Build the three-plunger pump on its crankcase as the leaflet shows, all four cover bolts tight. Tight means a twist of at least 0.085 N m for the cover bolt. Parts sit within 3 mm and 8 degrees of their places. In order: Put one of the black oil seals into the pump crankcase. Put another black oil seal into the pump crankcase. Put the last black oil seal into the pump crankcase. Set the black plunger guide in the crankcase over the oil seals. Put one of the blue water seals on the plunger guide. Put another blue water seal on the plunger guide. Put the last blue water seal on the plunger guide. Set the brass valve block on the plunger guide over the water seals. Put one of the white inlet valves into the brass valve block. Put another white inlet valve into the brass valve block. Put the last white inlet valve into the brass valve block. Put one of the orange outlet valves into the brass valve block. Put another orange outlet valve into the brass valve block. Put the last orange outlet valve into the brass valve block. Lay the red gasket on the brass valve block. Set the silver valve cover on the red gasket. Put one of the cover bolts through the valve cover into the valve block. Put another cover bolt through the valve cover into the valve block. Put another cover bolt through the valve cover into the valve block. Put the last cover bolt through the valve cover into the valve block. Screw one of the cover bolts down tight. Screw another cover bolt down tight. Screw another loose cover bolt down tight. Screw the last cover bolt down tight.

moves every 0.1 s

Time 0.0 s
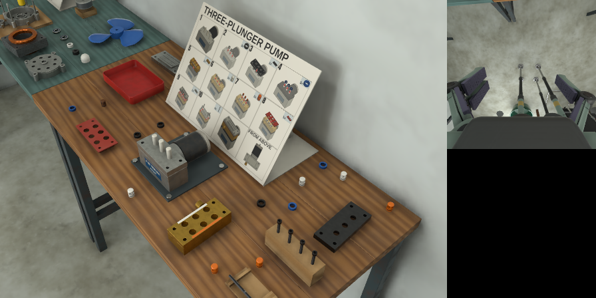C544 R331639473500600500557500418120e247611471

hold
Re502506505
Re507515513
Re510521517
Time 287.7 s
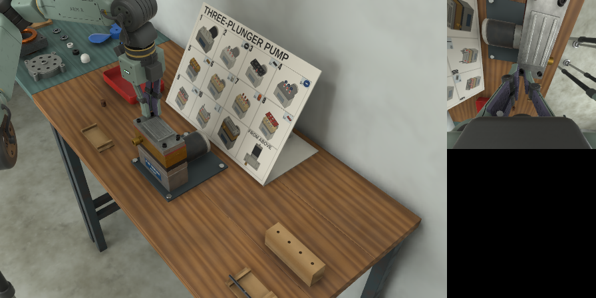C544 R455670458500600500430500428008e373626494

R501500500500516500500
R501500500500513500500e502503501
R500500500500508500500
R500500500
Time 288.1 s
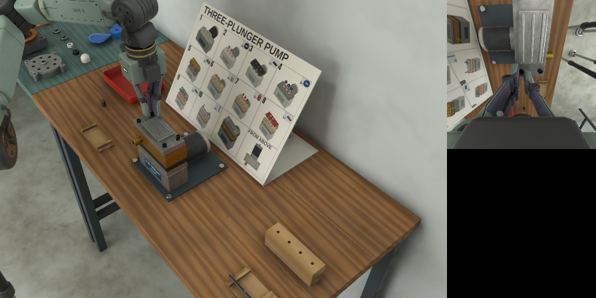C544 R455670458500600500420500441008e375628495

hold
hold
R500500500500507500500
R501500501500515500500e500497499
R501500500500517500500e497490497
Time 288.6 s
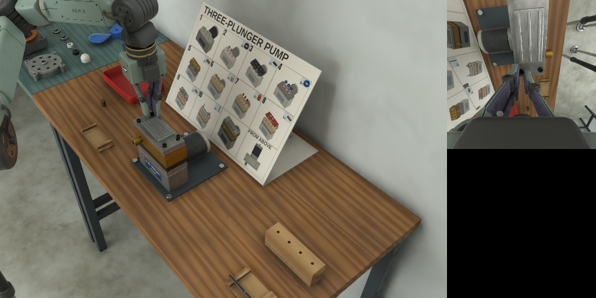C544 R455670459500600500414500449008e375627495

R501500500500515499500
R501500500500509499500
hold
R501500499500502500500
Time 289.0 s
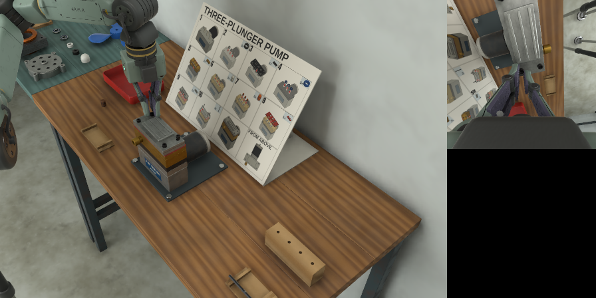C544 R455670459500600500408500460008e374627494

hold
R501500499500501500514
R501500499500501500508
hold
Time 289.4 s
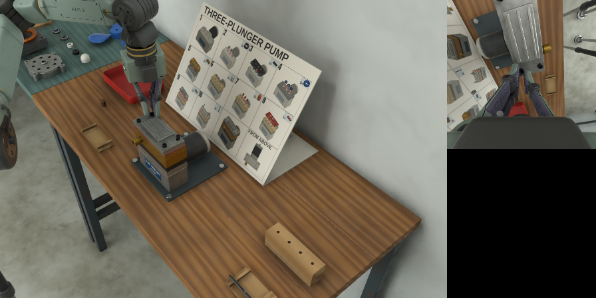C544 R455670459500600500408500461010e374626494

hold
R501500499500497500500
R500500498500482500500e495489497
R499500498500466499500
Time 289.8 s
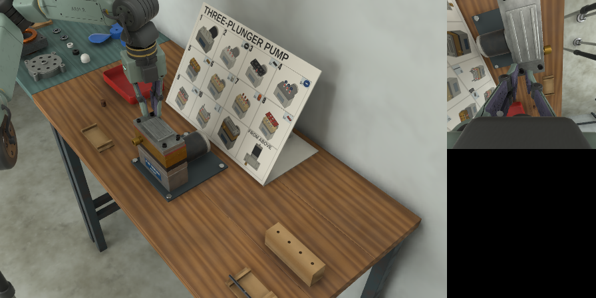C544 R455670459500600500412500452015e374624494

R498500498500459499500e491480492
R498500498500457500500
R499500498499457500500e497491496
R500500498499460500484e498497499
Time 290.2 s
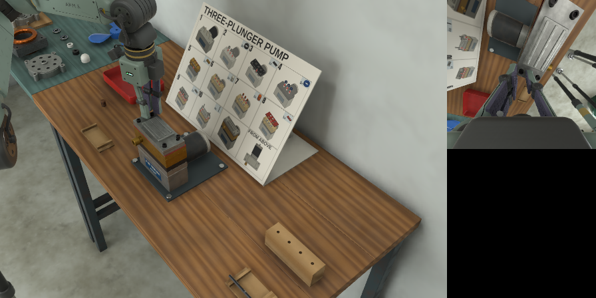C544 R455670458500600500458500409016e371618491

R500500499500475500500
R499500500500491500500
hold
hold
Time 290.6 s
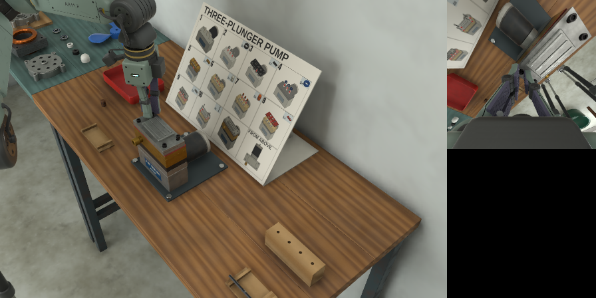C544 R455670458500600500479500402008e371617490

hold
hold
hold
R500500500500502500500
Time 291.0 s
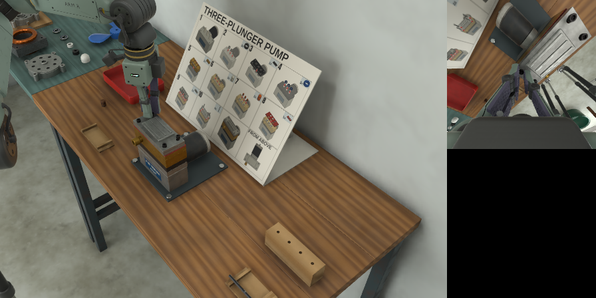C544 R455670458500600500479500402008e370617491

R500500500500508500500
R500500501500515500500
R500500501500517500500
R500500501501515500500
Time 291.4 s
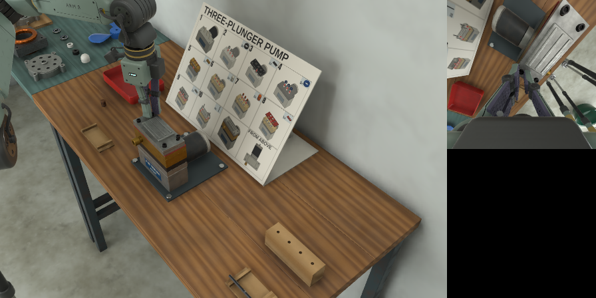C544 R455670458500600499464500407008e371620492

R500500501501509500500
hold
hold
R500500501500509500500
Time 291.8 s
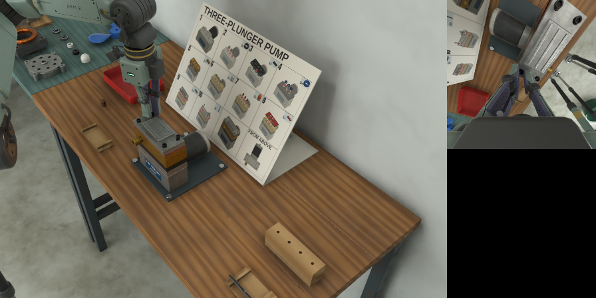C544 R455670458500600500457500410008e372621492

R500500501500516500500
R500500501500516500500e502506502
R500500501500514500500
R500500500500509500500
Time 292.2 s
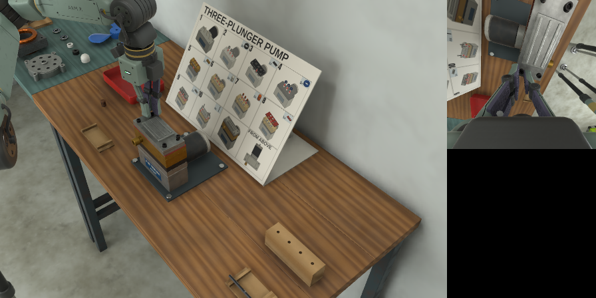C544 R455670458500600500438500421008e373624493

hold
hold
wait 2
R500500500500500500514
R500500500500500500507
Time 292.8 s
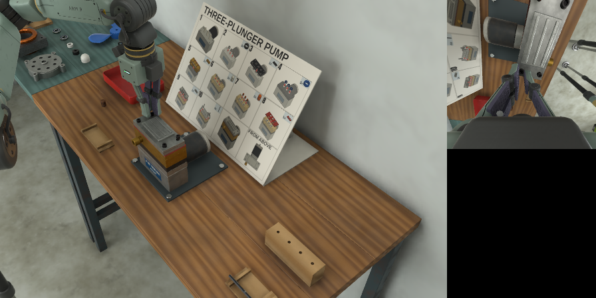C544 R455670458500600500436500423009e373624493

hold
hold
R501494499
R501484498
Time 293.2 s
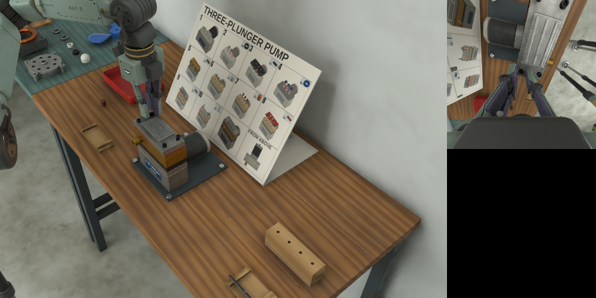C544 R455669458500600500436500423016e373624493

R508480490500502500500
R519485476500507500500e530485496
R527492467500510500505e540485495
R528498466500510501500e543490495
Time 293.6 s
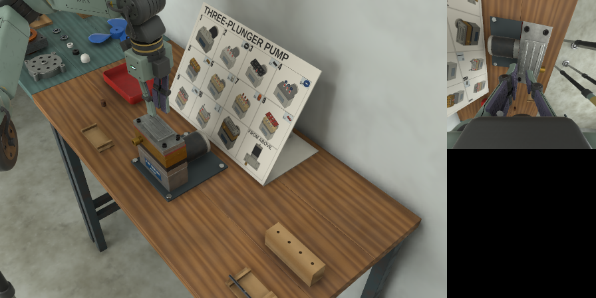C544 R462662449500600500430500429016e384618492

R525501469500509500500e540494494
R520503475500507500497e531497495
R515503482500505499500e522498496
R512503486e516498496
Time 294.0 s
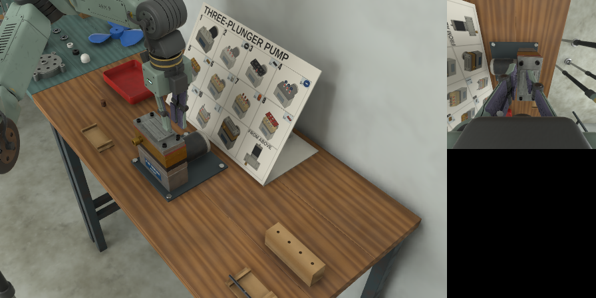C544 R471663438500600500422500437018e399616490

R508504490
R506504492
R504503495
hold
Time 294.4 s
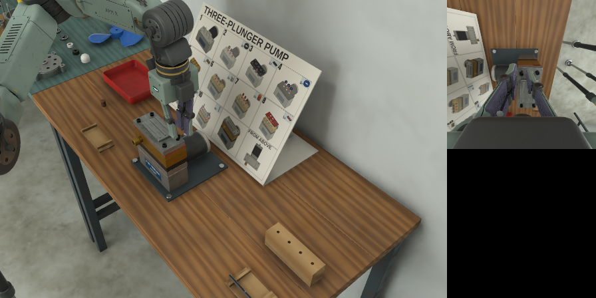C544 R474665435500600500422500437018e403616489

hold
hold
R500504501
R501508501
R501510500
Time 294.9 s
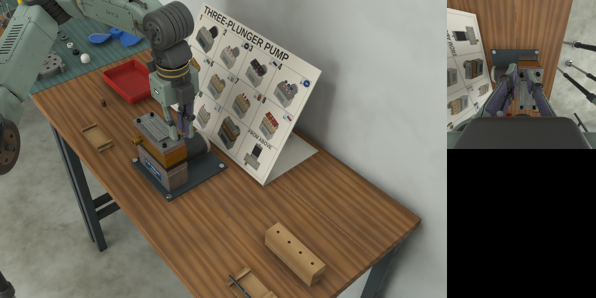C544 R474666435500600500422500437018e403617489

R500508499
R500507500
R501505500500500500496
R504503496
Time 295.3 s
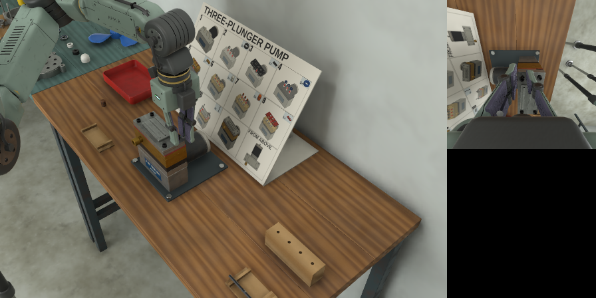C544 R475669435500600500422500437017e403619489

R508501494
R506500500e503497498
R500499508
R494499513
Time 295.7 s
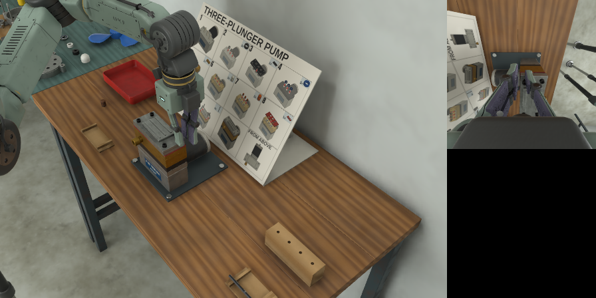C544 R477670435500600500422500437014e405618489

R491499513
R485499512
R481500509
R484500504
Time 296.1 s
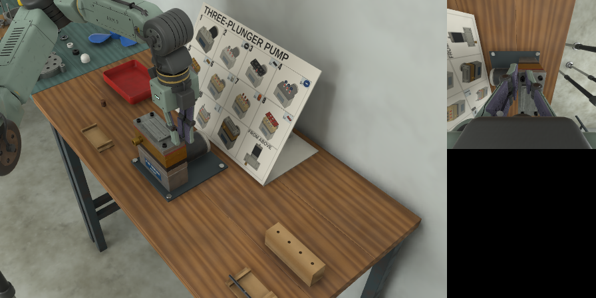C544 R473670436501600499422500437014e400620491

R499499491e507493496
R508500484e517492493
R510500483e519494493
R510500490e514498495
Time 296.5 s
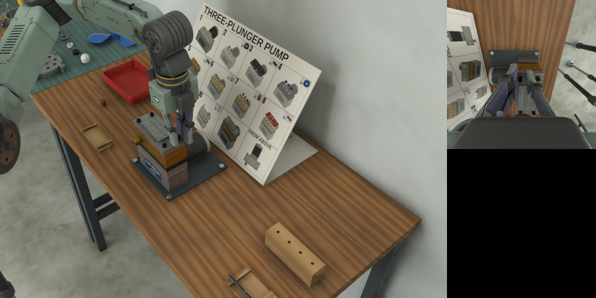C544 R475670433501600501422501437014e404617489

R507500499e507501498
R503500507e499502501
R500500511
R495500513
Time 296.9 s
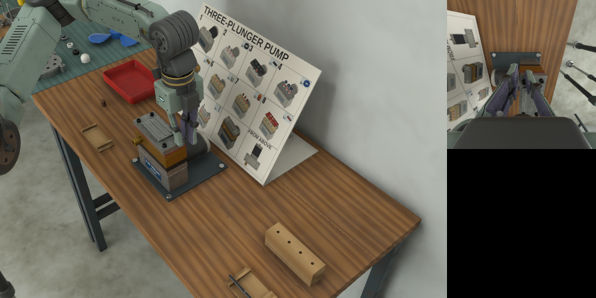C544 R476670435500600500422500437014e405618489

R491500513
R486500512
R484500509
R493500498
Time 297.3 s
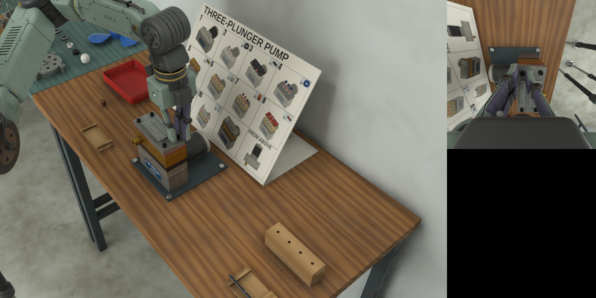C544 R472670438501600499422500437014e399620491

R503500488
R508500484e515492494
R510500485
R509500490
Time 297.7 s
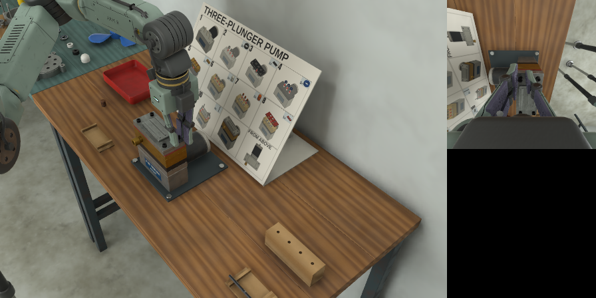C544 R475670433501600501422501437014e404617489

R507500499
R504500507
R500500511
R495500513
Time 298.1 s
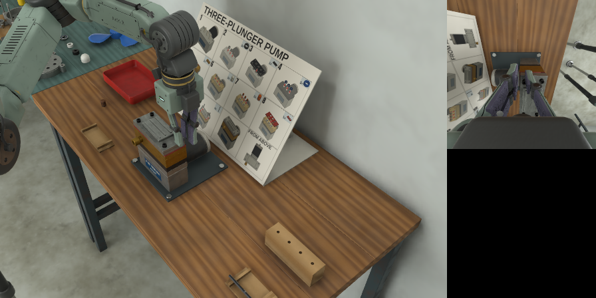C544 R476670435500600500422500437014e405618489

R491499514
R486500512e484499503
R482500509
R488499503
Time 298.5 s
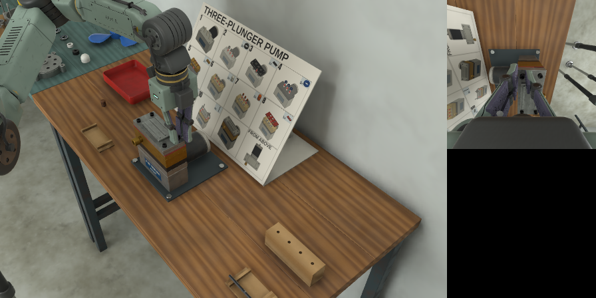C544 R472670437501600500422500437014e399619490

R502500489
R509500484
R510500485
R510499490
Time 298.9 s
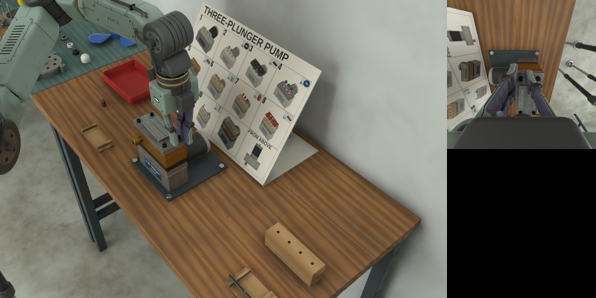C544 R475670433500600501422501437014e404618489

R508499498
R504500506499500500500e498500501
R500501511
R495500513
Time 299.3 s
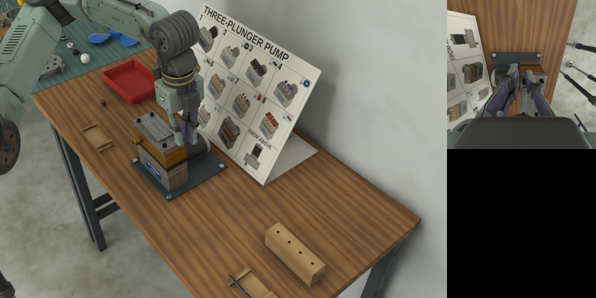C544 R476670435500600500422500437014e404618489

R490500513
R485500512
R482500509
R488500503
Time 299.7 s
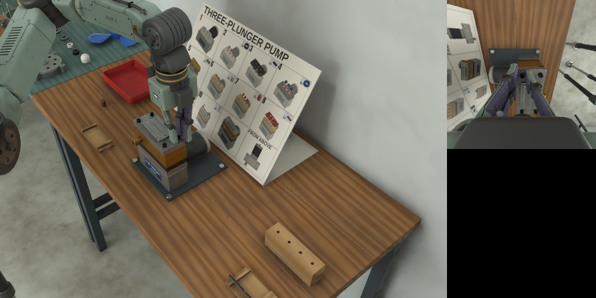C544 R472670437501600499422500437014e399619491

R502500489
R508500484e516492493
R509500484e517492492
R510500490
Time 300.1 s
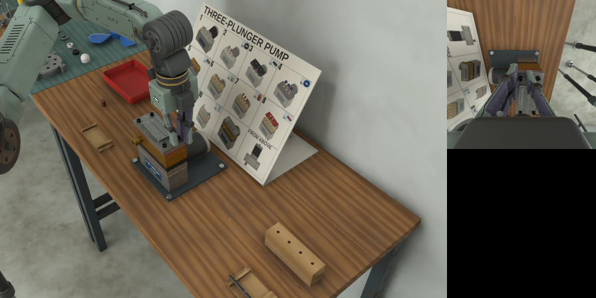C544 R474670434501600501422501437014e404617489

R508500498
R504499506
R499500511
R495500513
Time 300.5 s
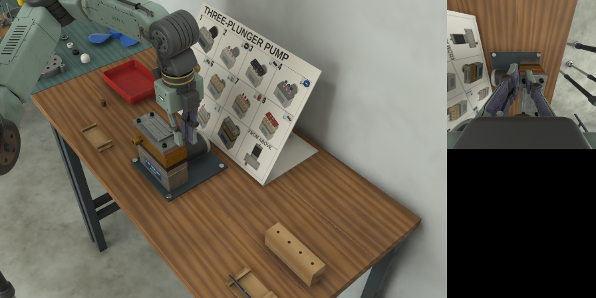C544 R476670435500600499422500437014e404618489

R491500514
R486500513
R483501510
R493500497e498494498
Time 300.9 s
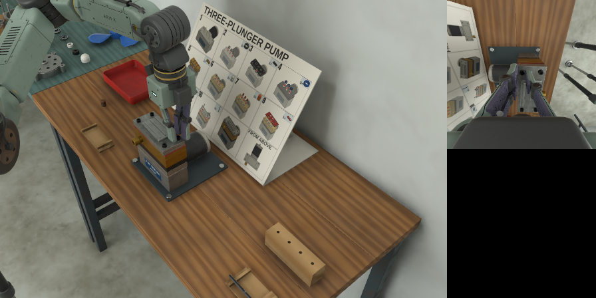C544 R472670438501600498422500437013e399620491

R502500488e510491494
R508500484
R509500485
R506500493
